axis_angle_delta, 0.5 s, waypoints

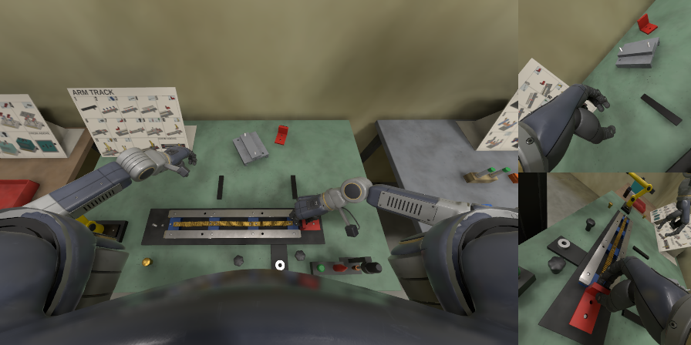R 254 -155 75, -10 -1 -100, -2 100 -1, 13, tips 16 32 124, 24 60 125, 6 59 125, -10 39 58, -22 42 51. L 441 267 132, 0 0 -100, -97 25 0, 37, tips 15 -21 125, 24 -72 125, 6 -73 125, -10 -40 66, -22 -39 59. Base. Head 0 62. Camera 97 0 746, 47 0 -88, 0 -100 0

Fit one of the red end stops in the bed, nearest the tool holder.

right position: 0.0 -0.1 -1.7; gripper: 0.0; thumb: 0.1 2.0 -0.7; index: -0.2 -0.9 -0.3; middle: 0.0 -0.9 -0.4; ring: 0.0 0.0 0.0; little: 0.0 0.0 0.0
left position: 0.0 0.0 0.0; gripper: 3.7; thumb: 0.0 0.0 -0.1; index: -0.1 0.0 0.0; middle: 0.0 0.0 0.0; ring: 0.0 0.0 0.0; little: 0.0 0.0 0.0
base: 0.0 0.0 0.0
head: 0.0 -0.1
